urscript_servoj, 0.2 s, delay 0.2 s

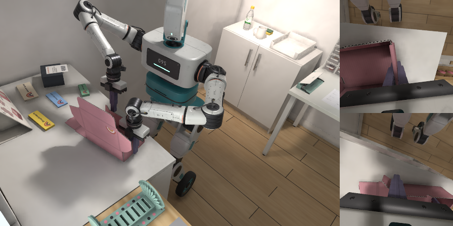R joints 130 36 -126 130 -79 56 -101, 363 -120 45, 14 10 -98, -8 99 9, 0. L joints 96 31 -98 96 95 -84 69, 470 122 15, 0 0 -100, -8 100 0, 9. Torso joints 318. Base. Camera 1056 666 973, -63 -40 -67, -61 79 10
servoj([2.2626, 0.6239, -2.2033, 2.2717, -1.3801, 0.9776, -1.7561]) # right
rq_move(255) # right
servoj([1.6822, 0.5420, -1.7130, 1.6806, 1.6595, -1.4737, 1.2097]) # left
rq_move(237) # left
set_torso([0.318])
set_base([0.000, 0.000, 0.0000])

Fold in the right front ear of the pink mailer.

servoj([2.0899, 0.8862, -2.1718, 2.1503, -1.4341, 0.9647, -2.0527]) # right
servoj([1.6808, 0.5418, -1.7130, 1.6766, 1.6612, -1.4737, 1.2062]) # left
rq_move(255) # left
set_base([0.000, 0.000, -0.0003])
